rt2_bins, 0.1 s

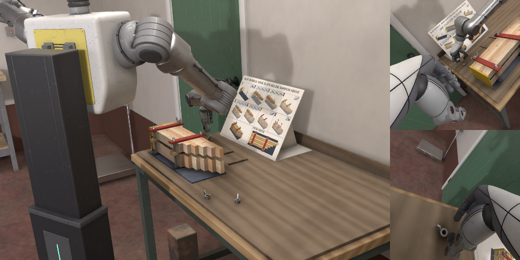R 734 28 63, 0 0 -100, 77 64 0, 13, tips 16 28 122, 19 68 121, 7 47 79, -11 44 70. L 522 340 314, -7 -7 -99, -66 75 0, 40, tips 14 -23 135, 24 -79 136, 6 -79 135, -11 -79 132. Base. Camera -938 -1058 716, 78 54 -31, 54 -84 -8

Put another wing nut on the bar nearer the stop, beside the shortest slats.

0 128 128 121 129 130 126 225 128 123 130 128 134 130 128 128 130 128 128 129 128 128 128 128 128 128 156 128 128 128 128 128 128 128 128 128 128 128 128 128 128 128
